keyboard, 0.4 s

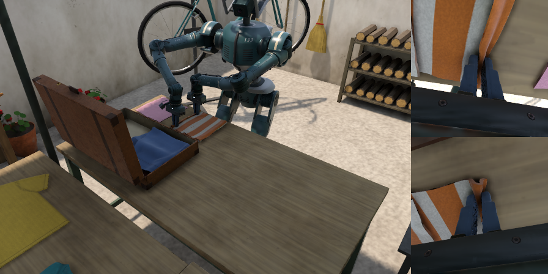R -193 997 1599, -6 100 -7, -74 0 67, 8. L -77 997 1729, -4 100 -4, -74 -1 67, 8. Base. Camera 1013, -1 56 83, 100 2 0

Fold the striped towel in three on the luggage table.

R> d2 r10 s2 x1 L> d1 r9 s1 x1
